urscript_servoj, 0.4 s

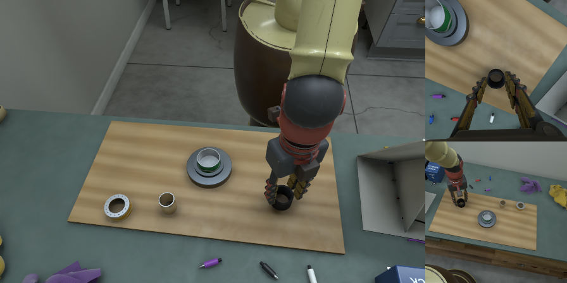R joints 25 18 31 96 0 35 -34, 521 -222 57, -1 0 -100, -17 99 0, 46. Torso joints 255. Camera 783 -405 633, -60 9 -80, 21 98 -5
servoj([0.4276, 0.3188, 0.5373, 1.6811, 0.0021, 0.6063, -0.5981])
rq_move(166)
set_torso([0.255])

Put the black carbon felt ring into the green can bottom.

servoj([0.4615, 0.2627, 0.5220, 1.7113, -0.0016, 0.6400, -0.6291])
rq_move(186)
